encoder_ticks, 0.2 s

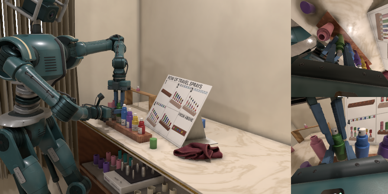R joints 55 6 -112 100 -47 -49 -75, 352 208 95, 55 83 -8, 83 -55 1, 31. L joints 106 56 -118 128 88 -70 -28, 350 205 130, 1 -5 -100, 99 -13 2, 23. Torso joints 411. Base. Camera 956 -1338 497, -28 94 -20, 96 29 0
2676,2121,778,3182,1514,1486,1200,31,3251,2691,700,3507,3050,1255,1734,23,411,0,0,2048

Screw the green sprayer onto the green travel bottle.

2677,2124,778,3186,1514,1485,1201,0,3252,2687,699,3498,3054,1254,1393,0,410,0,0,2048
